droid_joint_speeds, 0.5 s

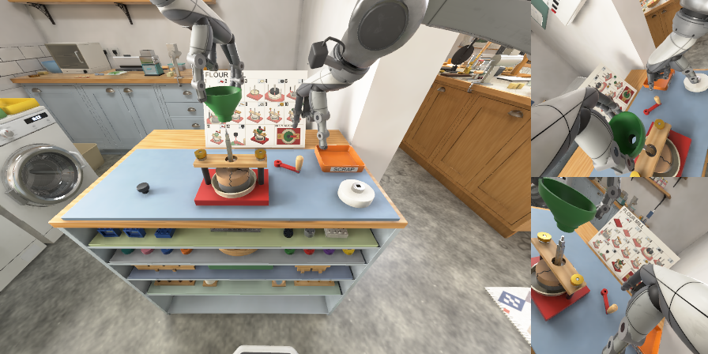R joints 105 65 -66 108 -89 79 -130, 534 -90 199, 0 0 -100, 94 35 0, 71, tips 9 -9 133, 17 109 135, 7 47 80, -11 43 72. L joints 132 71 -89 120 108 -64 49, 535 100 292, 0 1 -100, -86 50 1, 76, tips 11 -4 134, 26 -96 135, 7 -97 136, -12 -46 60. Torso joints 554. Camera 140 1 383, 77 1 -63, 2 -100 0

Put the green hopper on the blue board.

[0.10, -0.15, -0.06, -0.03, -0.08, 0.12, 0.34, 0.58, 0.006, 0.035, 0.000, 0.000, -0.031, 0.001, 0.000, 0.000, 0.000, 0.000, 0.000, 0.000, -0.08, 0.18, -0.03, -0.06, 0.04, -0.02, -0.27, 0.41, 0.000, 0.000, 0.000, 0.000, 0.000, 0.000, 0.000, 0.000, 0.000, 0.000, 0.000, 0.000, -0.001]
